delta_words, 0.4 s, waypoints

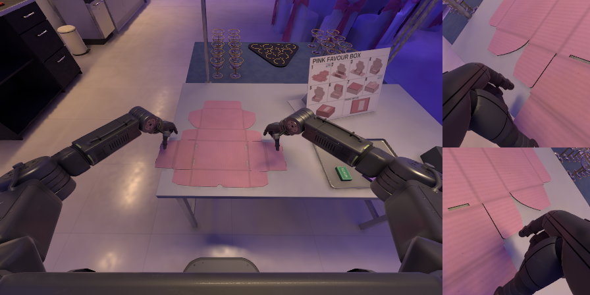R 216 586 476, 4 99 -10, -38 10 92, 61, tips 13 -11 103, 13 89 104, 5 36 63, -9 34 55, -18 33 51. L -220 586 485, -3 99 -10, -33 -11 -94, 60, tips 13 11 103, 13 -88 104, 5 -36 63, -8 -34 55, -18 -32 50. Base. Head 0 53. Camera 1414, 0 80 60, 100 0 0

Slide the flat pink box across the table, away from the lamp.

R right 2 down 35 near 2 open 1t500500500i500500500m500500500r500500500l500500500 L right 4 down 35 near 1 tipaway 0 open 1t500500500i500499500m500500500r500500500l500500500 B500500500
